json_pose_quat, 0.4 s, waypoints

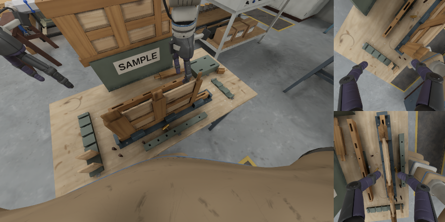R 409 -105 305, -1 -8 -100, -97 -24 3, 38, tips 0 -28 146, 0 27 146. L 379 301 360, 2 -11 -99, -43 -90 9, 103, tips 0 60 146, 0 -60 147. Base. Camera 94 -7 608, 48 -7 -87, -13 -99 0
{"right": {"position": [0.409, -0.105, 0.305], "rotation": [0.036, 0.786, -0.617, 0.019], "gripper": 0.038, "thumb": [0.000, -0.028, 0.146], "index": [0.000, 0.027, 0.146]}, "left": {"position": [0.379, 0.301, 0.360], "rotation": [0.050, 0.974, -0.221, 0.022], "gripper": 0.103, "thumb": [0.000, 0.060, 0.146], "index": [0.000, -0.060, 0.147]}, "base": [0.000, 0.000, 0.000]}

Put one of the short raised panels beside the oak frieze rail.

{"right": {"position": [0.411, -0.105, 0.305], "rotation": [0.038, 0.789, -0.613, 0.020], "gripper": 0.037, "thumb": [0.000, -0.027, 0.145], "index": [0.000, 0.026, 0.146]}, "left": {"position": [0.381, 0.300, 0.360], "rotation": [0.054, 0.974, -0.217, 0.023]}, "base": [0.000, 0.000, 0.055]}
